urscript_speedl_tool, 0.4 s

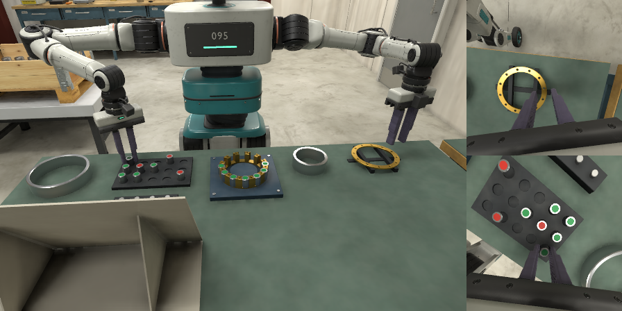R -336 514 779, 0 100 0, -84 0 -54, 23. L 505 477 812, 0 100 0, 95 0 30, 34. Base. Camera 1405, -1 55 84, 100 2 0

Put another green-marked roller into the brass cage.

speedl(in_tool([0.000, -0.001, -0.012, 0.00, 0.00, 0.00]), a=5) # right
rq_move(255) # right
speedl(in_tool([0.000, 0.000, 0.000, 0.00, 0.00, 0.00]), a=5) # left
rq_move(187) # left
set_base([0.000, 0.000, 0.000])
